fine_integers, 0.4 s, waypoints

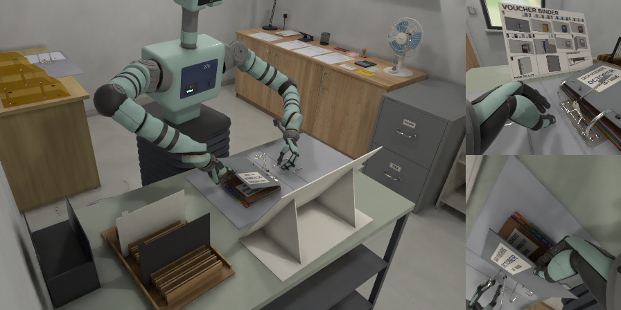R 441 -145 880, 20 96 -22, -18 -19 -97, 0, tips 13 33 104, 17 42 105, 4 44 105. L 490 79 836, -11 -70 -71, -99 16 0, 13, tips 13 -26 105, 18 -52 105, 4 -53 105. Base. Camera 1146 -901 1601, -58 62 -53, 72 70 3
44113,-14465,87970,-17663,3048,-451,0,1262,3270,10398,1736,4183,10537,350,4409,10496,49005,7914,83593,15974,-18765,6635,1342,1282,-2635,10479,1771,-5217,10547,352,-5256,10504,0,0,0

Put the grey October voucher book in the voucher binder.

44115,-14392,87315,-18478,3056,-542,0,1512,4273,9997,1736,3736,10337,350,4209,10345,49001,7900,83597,15974,-18766,6634,1392,1238,-2586,10520,1770,-5238,10552,355,-5266,10536,0,1,1
